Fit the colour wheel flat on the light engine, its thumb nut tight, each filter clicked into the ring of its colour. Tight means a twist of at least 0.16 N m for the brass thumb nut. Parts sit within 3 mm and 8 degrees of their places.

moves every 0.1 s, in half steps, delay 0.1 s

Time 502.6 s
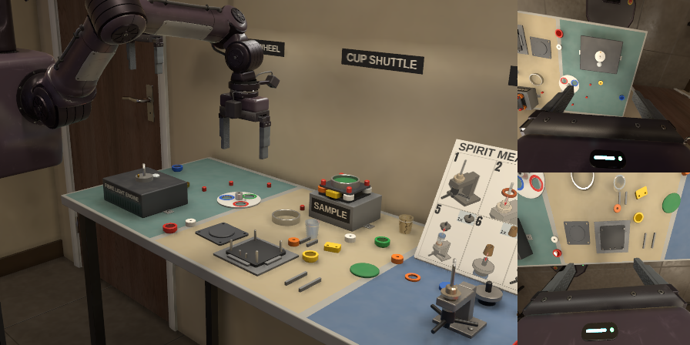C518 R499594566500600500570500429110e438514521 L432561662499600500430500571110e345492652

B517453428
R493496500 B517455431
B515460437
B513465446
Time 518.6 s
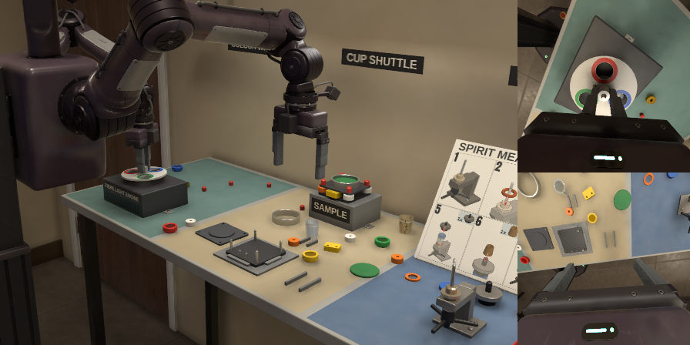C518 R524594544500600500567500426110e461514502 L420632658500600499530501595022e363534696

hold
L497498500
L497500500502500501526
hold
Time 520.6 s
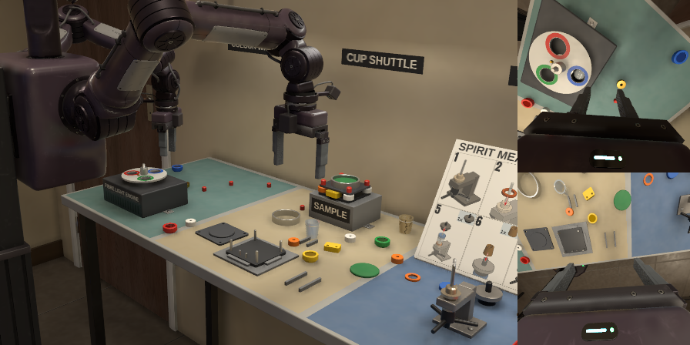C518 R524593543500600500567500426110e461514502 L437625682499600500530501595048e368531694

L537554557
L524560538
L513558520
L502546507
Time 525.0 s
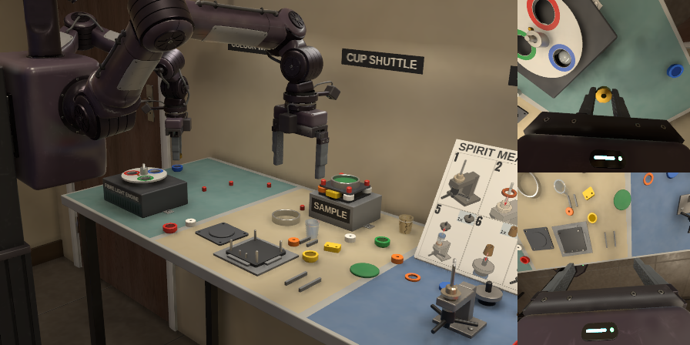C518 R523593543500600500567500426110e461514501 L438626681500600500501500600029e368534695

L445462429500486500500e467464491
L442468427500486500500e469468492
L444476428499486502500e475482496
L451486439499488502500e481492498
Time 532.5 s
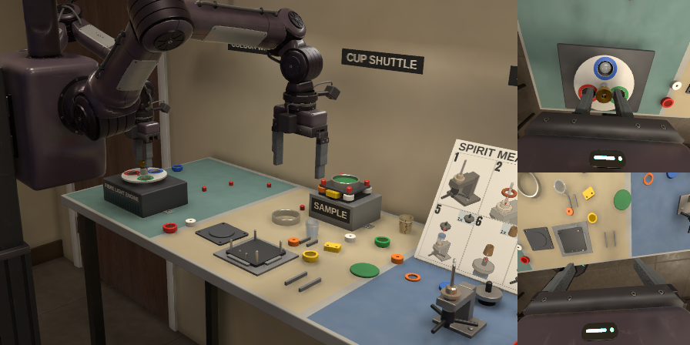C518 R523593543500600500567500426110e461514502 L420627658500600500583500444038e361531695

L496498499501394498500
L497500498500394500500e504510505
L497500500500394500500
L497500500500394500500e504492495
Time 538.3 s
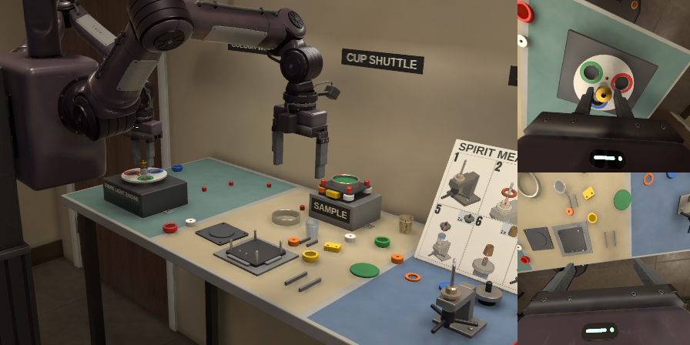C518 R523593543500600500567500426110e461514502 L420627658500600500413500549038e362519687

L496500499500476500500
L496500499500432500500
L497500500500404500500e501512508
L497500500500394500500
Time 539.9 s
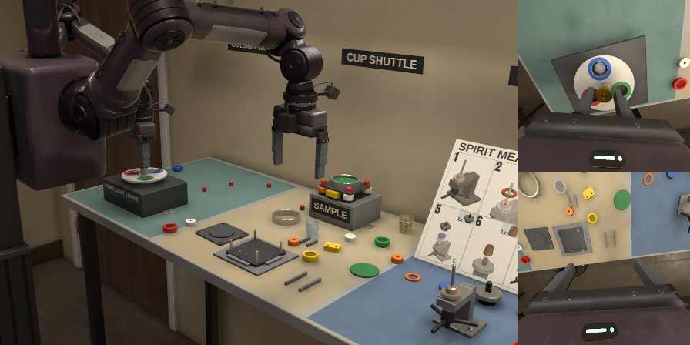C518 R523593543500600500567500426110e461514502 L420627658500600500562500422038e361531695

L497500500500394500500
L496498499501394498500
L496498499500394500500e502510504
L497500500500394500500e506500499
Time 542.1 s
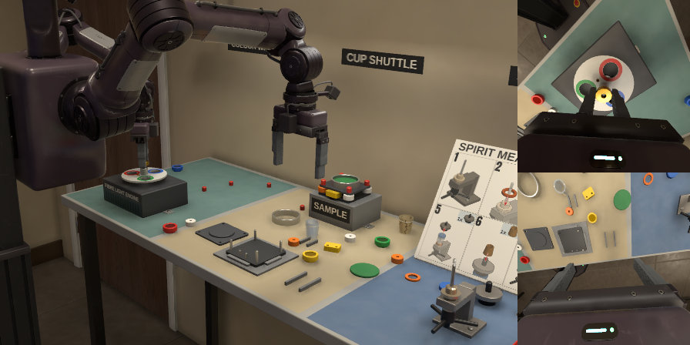C518 R523593543500600500567500426110e461514502 L420627658499600500498500600029e361533696

L497500500500568500500e504488495
L497500500500598500500
L497500500500606500500
L497500500500606500500e502486494
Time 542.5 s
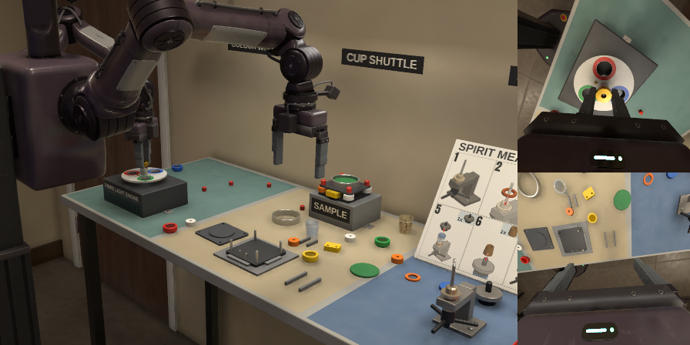C518 R523593543500600500567500426110e461514502 L420627658499600500558500581029e361531695

L497500500500606500500
L497500500500606500500e503484492
L497500500498606499500
L497500500500606500500e502484491
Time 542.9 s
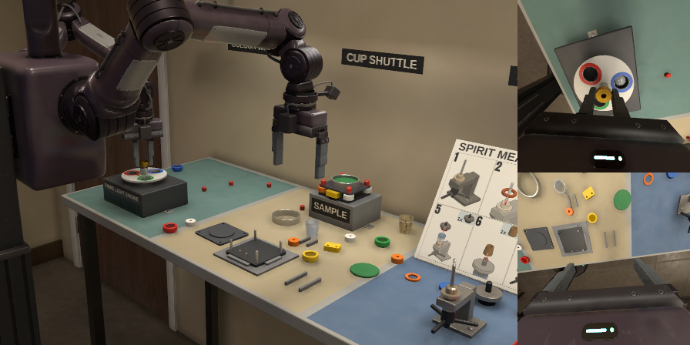C518 R523593543500600500567500426110e461514502 L420627658500600500597500524029e361527693

L497500500500606500500
L497500500500606500500
L497500500500606500500e504484491
L497500500500606500500
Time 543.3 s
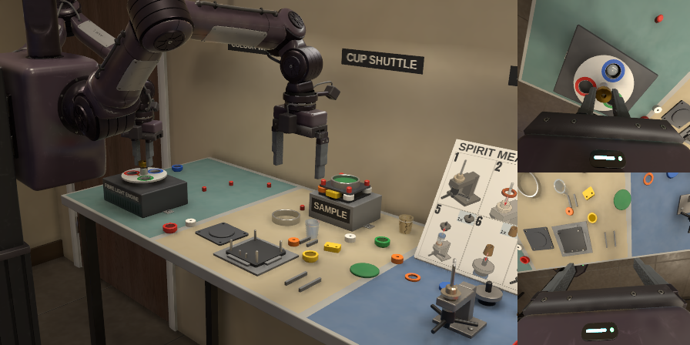C518 R523593543500600500567500426110e461514502 L420627658500600500579500439029e362524691

L497500500500606500500e504482488
L497500500500606500500
L497500500500606500500
L497500500500606500500
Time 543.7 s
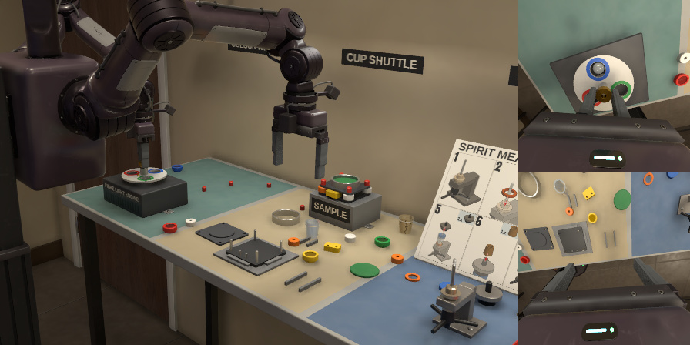C518 R523593543500600500567500426110e461514502 L420627658500600500521500402029e362521689

L497500500500606500500e503500500
L497500500500606500500
L496500502500606500500
L496500502500606500500e503502502
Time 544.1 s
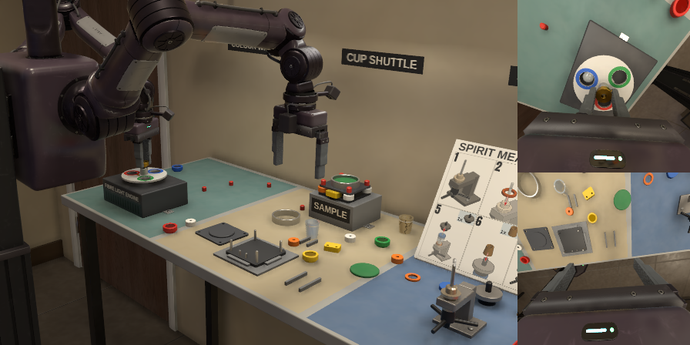C518 R523593543500600500567500426110e461514502 L420627658500600500444500417029e362520688

L496500502500606500500
L496500502500606500500
L497500500500606500500e504500498
L497500500500606500500e504510505
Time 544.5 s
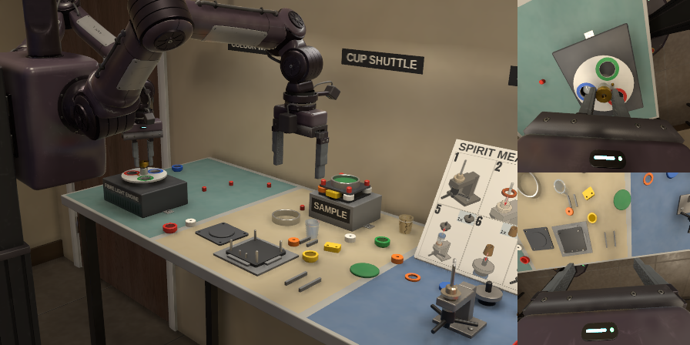C518 R523593543500600500567500426110e461514502 L420627658500600500401500483029e362520688

L497500500500606500500
L497500500500582500500
L497500500500540500500
hold
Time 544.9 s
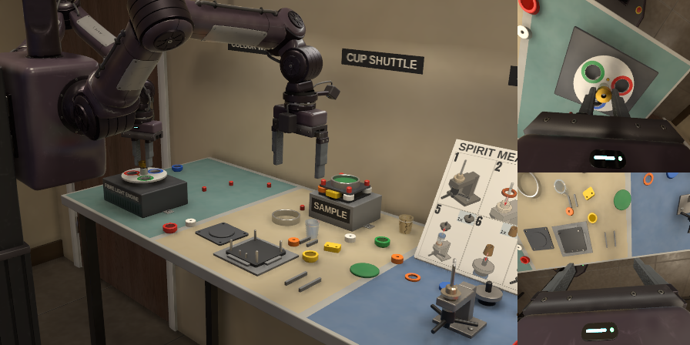C518 R523593543500600500567500426110e461514502 L420627658500600500412500548029e362519688

hold
L497500500500500500514
L497500500500500500509
hold
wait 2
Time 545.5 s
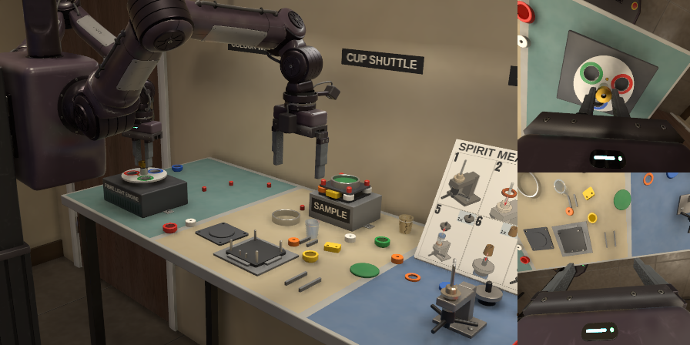C518 R523593543500600500567500426110e461514502 L420627658500600500413500549031e362519688

hold
L497498500500494500500
L497498500500456500500
L497500500500418500500
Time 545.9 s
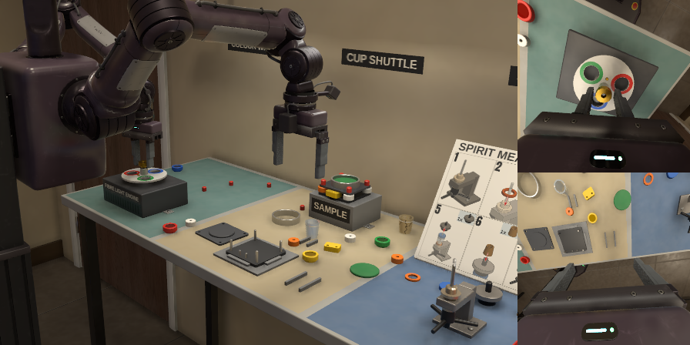C518 R523593543500600500567500426110e461514502 L420627658500600500410500543038e362520689

L497500500500400500500
L497498500501398498500e500512507
L497498500501396498500
L498498499500396500500
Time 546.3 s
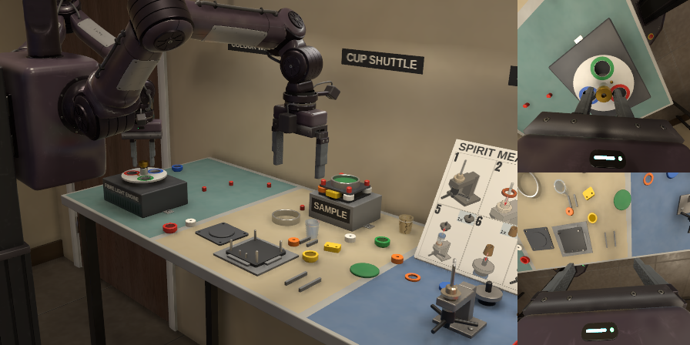C518 R523593543500600500567500426110e461514502 L420627658500600500408500461038e361523691

L496500499500396500500
L497500500500396500500e502512507
L497500500500396500500
L498498499500398500500
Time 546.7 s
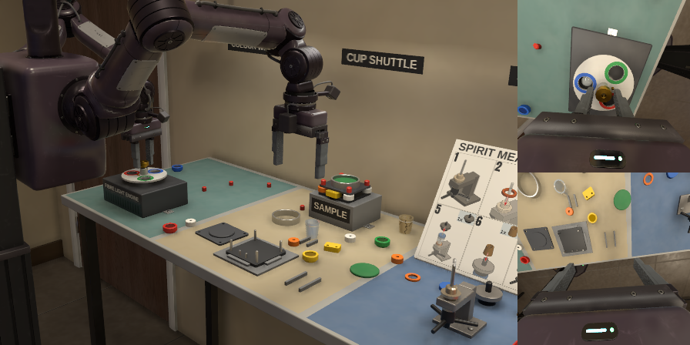C518 R523593543500600500567500426110e461514502 L420627658500600500463500407038e361527693

L497500500500398500500
L497500500501396498500e501510506
L497500500501396498500
L497498500500398500500
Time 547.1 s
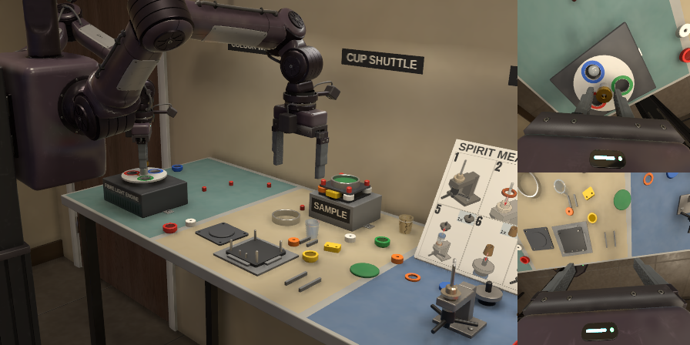C518 R523593543500600500567500426110e461514502 L420627658500600500530500405038e361530695

L497498500500398500500
L496500499500396500500e505510504
L498500499500396500500
L497500500500398500500
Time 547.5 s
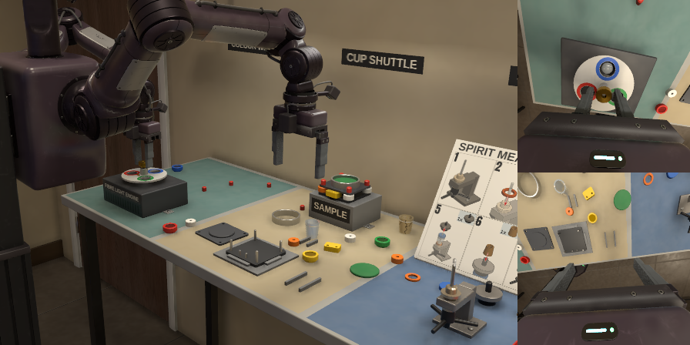C518 R523593543500600500567500426110e461514502 L420627658500600500593500463038e361533696

L497500500500396500500e502506501
L496498499500396500500e503486492
L496498499500398500500
L498498499500398500500e503504502
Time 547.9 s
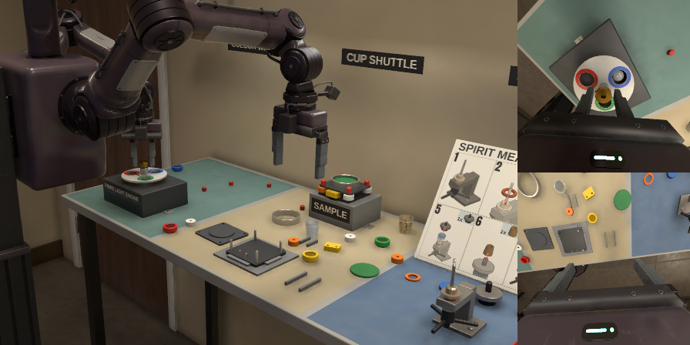C518 R523593543500600500567500426110e461514502 L420627658500600500592500539038e361533696

L497500500500396500500
L497500500500402500500e504492495
L497500500500440500500
L497498500500480500500
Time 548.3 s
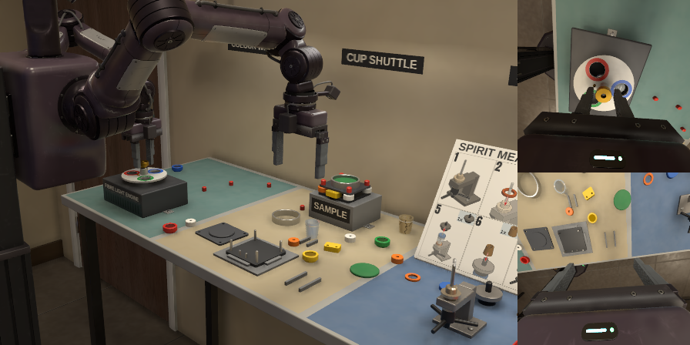C518 R523593544500600500567500426110e461514502 L420627658500600500552500586038e362532696

hold
hold
L496500499500500500463
hold
hold
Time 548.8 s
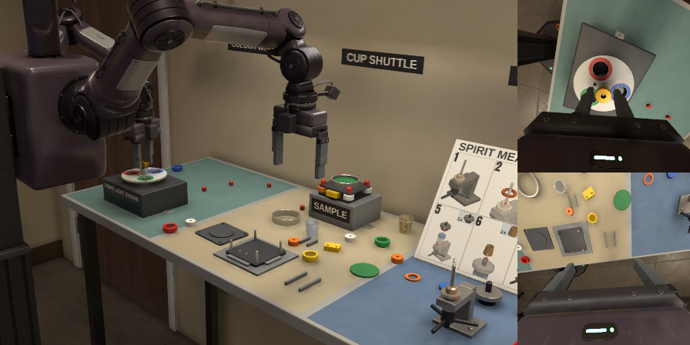C518 R523593543500600500567500426110e461514502 L420627658499600500548500588038e361532696

hold
hold
hold
L497498500500508500500
L497498500500544500500e502488494
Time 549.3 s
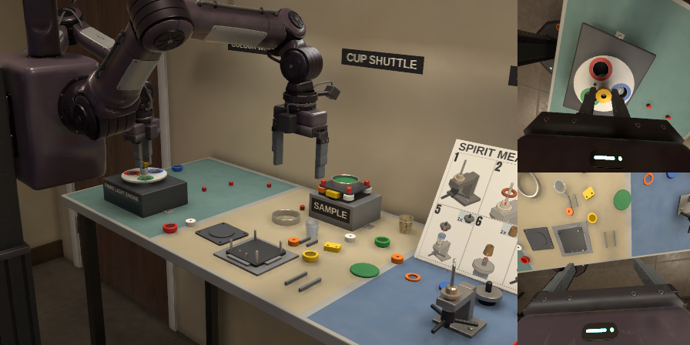C518 R523593543500600500567500426110e461514502 L420627658499600500549500587029e362532696

L498498499500582500500
L498498499500600500500
L498498499498604499500e500486493
L498498499498604499500
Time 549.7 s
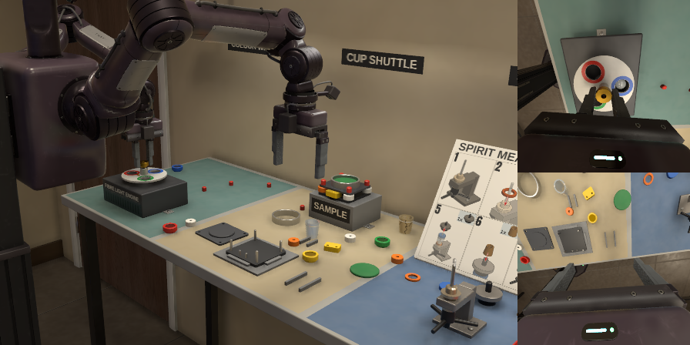C518 R523593544500600500567500426110e461514502 L420627658499600500590500544029e362529694

L497498500500604500500
L497498500500604500500e502484491
L497498500500602500500
L497498500500604500500
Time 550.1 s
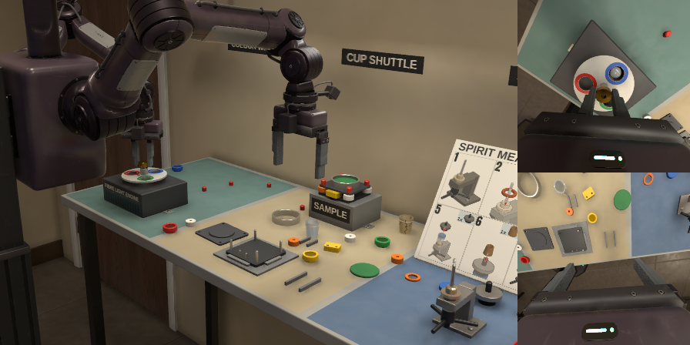C518 R523593543500600500567500426110e461514502 L420627658500600500594500467029e362526692

L497498500500604500500e503484490
L496498499500602500500
L496498499500604500500e503484490
L496498499500604500500
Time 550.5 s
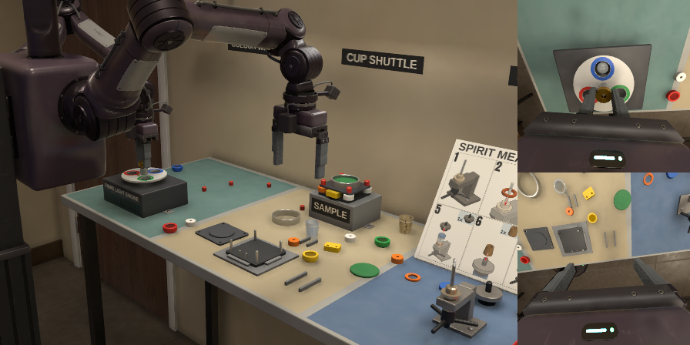C518 R524593543500600500567500426110e461514502 L420627658500600500534500406029e362523690

L496498499500604500500e504484488
L496498499499604502500
L497498500500602500500e504502501
L497498500500602500500
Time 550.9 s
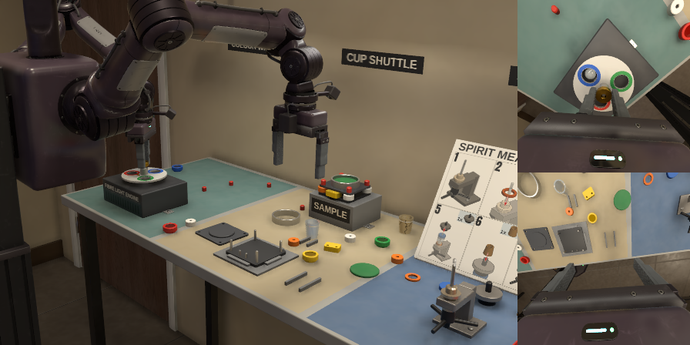C518 R523593543500600500567500426110e461514502 L420627658500600500467500406029e362521689

L497498500500604500500
L497498500500604500500
L496498502500604500500e500506503
L496498502500604500500
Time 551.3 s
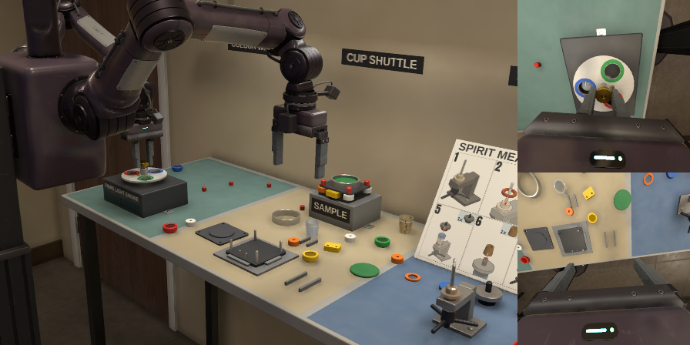C518 R523593543500600500567500426110e461514502 L420627658500600500410500457029e362520689

L496498502500604500500
L497498500500602500500
L497498500500596500500
L497498500500560500500
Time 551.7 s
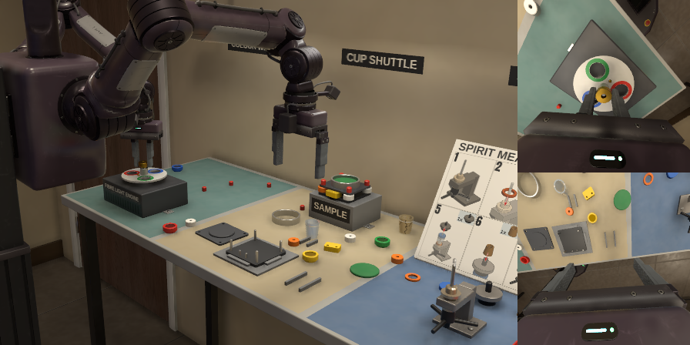C518 R523593543500600500567500426110e461514502 L420627658500600500405500532029e362518687

L497498500500522500500
hold
hold
L497498500500498500514
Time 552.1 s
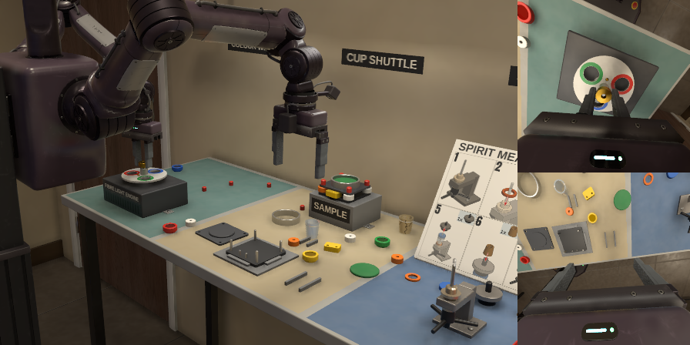C518 R523593543500600500567500426110e461514502 L420627658500600500413500549029e362518687

L497498500500498500509
L497498500500500500500
hold
L497500500500492500500
